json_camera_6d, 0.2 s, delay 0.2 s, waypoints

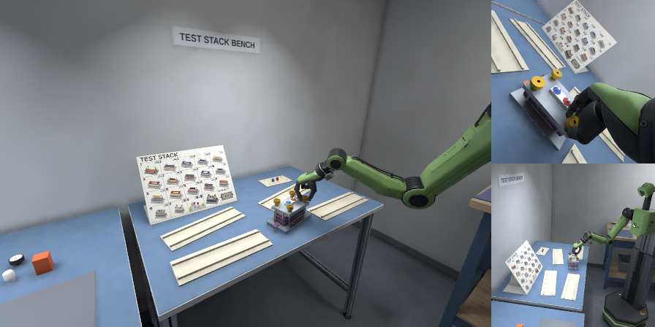R 254 147 958, 5 91 41, -84 -18 52, 16, tips 10 30 124, 26 59 125, 5 63 125, -10 41 60. Base. Camera 559, 1 -95 -32
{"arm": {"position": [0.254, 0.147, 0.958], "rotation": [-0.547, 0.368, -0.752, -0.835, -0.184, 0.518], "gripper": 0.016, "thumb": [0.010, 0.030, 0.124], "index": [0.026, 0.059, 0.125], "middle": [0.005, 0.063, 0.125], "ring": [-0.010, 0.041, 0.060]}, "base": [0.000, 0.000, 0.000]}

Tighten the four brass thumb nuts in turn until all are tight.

{"arm": {"position": [0.254, 0.146, 0.960], "rotation": [-0.771, 0.118, -0.626, -0.633, -0.256, 0.731], "gripper": 0.001, "thumb": [0.024, 0.069, 0.104], "index": [0.021, 0.043, 0.117], "middle": [0.005, 0.043, 0.115], "ring": [-0.010, 0.042, 0.057]}, "base": [0.000, 0.000, 0.001]}
